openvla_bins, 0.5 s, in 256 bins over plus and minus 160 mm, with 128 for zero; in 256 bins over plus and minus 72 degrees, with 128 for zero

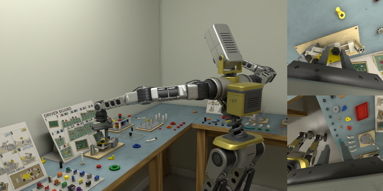R 645 -79 1979, 2 98 19, 60 -16 78, 33. L -240 265 1557, 3 98 19, -88 12 -46, 33. Base. Camera 629, -2 -98 -19

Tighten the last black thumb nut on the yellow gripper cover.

128 128 128 128 128 128 76 128 128 128 126 28 109 76 128 128 128
